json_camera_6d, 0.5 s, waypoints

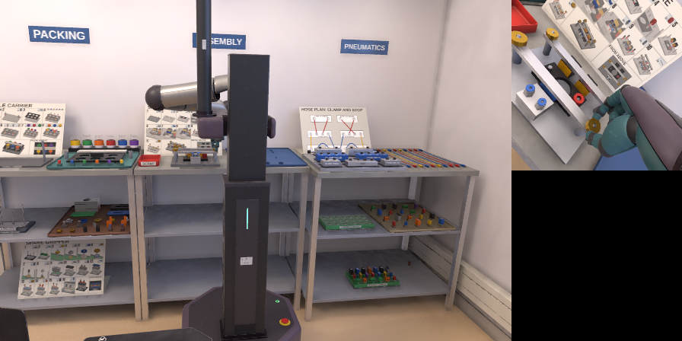R -202 -112 1934, -3 97 25, -45 -24 86, 8, tips 15 32 124, 15 65 126, 7 44 63, -10 42 57, -22 42 51. Base. Camera 472, 3 -97 -25
{"arm": {"position": [-0.202, -0.112, 1.934], "rotation": [-0.891, 0.084, -0.445, -0.452, -0.237, 0.860], "gripper": 0.008, "thumb": [0.015, 0.032, 0.124], "index": [0.015, 0.065, 0.126], "middle": [0.007, 0.044, 0.063], "ring": [-0.010, 0.042, 0.057], "little": [-0.022, 0.042, 0.051]}, "base": [0.000, 0.000, 0.000]}

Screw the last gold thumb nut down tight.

{"arm": {"position": [-0.203, -0.112, 1.934], "rotation": [-0.981, 0.019, -0.194, -0.193, -0.251, 0.948], "gripper": 0.000, "thumb": [0.020, 0.069, 0.105], "index": [0.023, 0.024, 0.104], "middle": [0.007, 0.045, 0.063], "ring": [-0.010, 0.042, 0.056], "little": [-0.022, 0.042, 0.051]}, "base": [0.000, 0.000, 0.000]}
